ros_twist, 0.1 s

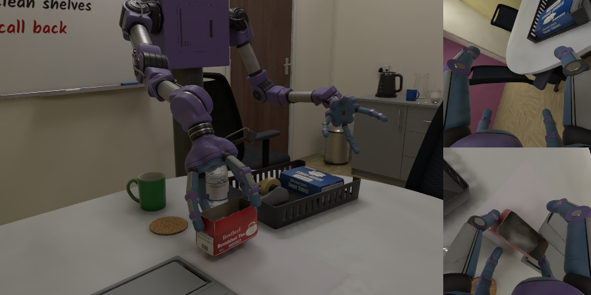R 876 -471 90, 55 -3 -83, 3 -100 5, 133, tips 0 -65 189, 93 0 179, -1 88 186, -65 0 179. L 708 276 153, 81 -51 -29, -57 -78 -24, 195, tips 0 110 179, 110 0 179, 0 -110 179, -110 0 179. Camera 1499 -977 456, -76 60 -26, 62 78 -2

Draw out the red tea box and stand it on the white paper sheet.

right_twist: {linear: {x: 0.000, y: 0.000, z: 0.000}, angular: {x: 0.00, y: 0.00, z: 0.00}}
right_gripper: {position: 0.119}
right_thumb: {thumb_x: 0.000, thumb_y: 0.000, thumb_z: 0.000}
right_index: {index_x: 0.000, index_y: 0.000, index_z: 0.000}
right_middle: {middle_x: 0.000, middle_y: 0.000, middle_z: 0.000}
right_ring: {ring_x: 0.000, ring_y: 0.000, ring_z: 0.000}
left_twist: {linear: {x: 0.000, y: 0.000, z: 0.000}, angular: {x: 0.00, y: 0.00, z: 0.00}}
left_gripper: {position: 0.195}
left_thumb: {thumb_x: 0.000, thumb_y: 0.000, thumb_z: 0.000}
left_index: {index_x: 0.000, index_y: 0.000, index_z: 0.000}
left_middle: {middle_x: 0.000, middle_y: 0.000, middle_z: 0.000}
left_ring: {ring_x: 0.000, ring_y: 0.000, ring_z: 0.000}
